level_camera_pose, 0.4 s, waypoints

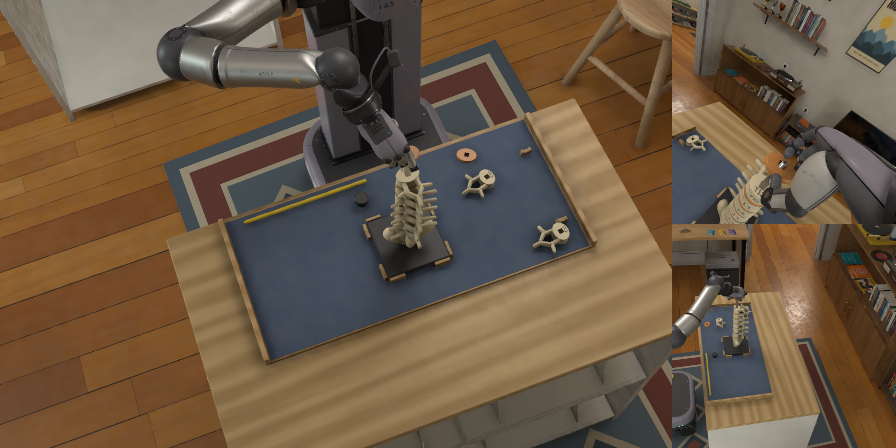R 22 1333 758, 32 94 8, 40 -6 -91, 15, tips 14 21 90, 14 59 92, 5 38 53, -8 36 47. Base. Camera 2475, -7 90 43, 100 7 0
R505833439532594508540494409015t500500500i500500500m500500500r500500500 B500500500

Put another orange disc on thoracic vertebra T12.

R505844439532594509540494409000t501512496i503486494r500499500
